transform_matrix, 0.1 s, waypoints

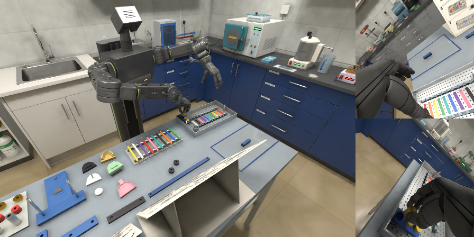R 450 67 62, 1 3 -100, 24 97 3, 9, tips 12 27 104, 20 46 105, 5 51 105, -9 36 47, -18 35 43. L 539 181 228, 0 0 -100, -100 0 0, 81, tips 13 10 103, 18 -89 104, 3 -90 105, -11 -90 102, -24 -88 86. Base. Camera 1005 -582 647, -55 59 -60, 73 68 0
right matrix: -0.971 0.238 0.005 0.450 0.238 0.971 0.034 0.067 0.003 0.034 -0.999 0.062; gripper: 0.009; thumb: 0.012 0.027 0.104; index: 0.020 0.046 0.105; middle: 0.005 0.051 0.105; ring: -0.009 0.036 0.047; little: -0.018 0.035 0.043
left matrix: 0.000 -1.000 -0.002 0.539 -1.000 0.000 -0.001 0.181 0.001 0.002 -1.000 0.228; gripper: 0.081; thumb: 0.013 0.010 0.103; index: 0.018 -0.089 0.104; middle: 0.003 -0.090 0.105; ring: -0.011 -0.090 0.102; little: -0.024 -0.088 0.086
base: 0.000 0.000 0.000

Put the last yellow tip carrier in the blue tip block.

right matrix: -0.970 0.243 0.010 0.451 0.243 0.969 0.037 0.066 -0.001 0.038 -0.999 0.062; gripper: 0.000; thumb: 0.013 0.036 0.101; index: 0.019 0.042 0.103; middle: 0.005 0.046 0.103; ring: -0.008 0.035 0.047; little: -0.018 0.034 0.043
left matrix: 0.000 -1.000 -0.001 0.539 -1.000 0.000 0.001 0.181 -0.001 0.001 -1.000 0.228
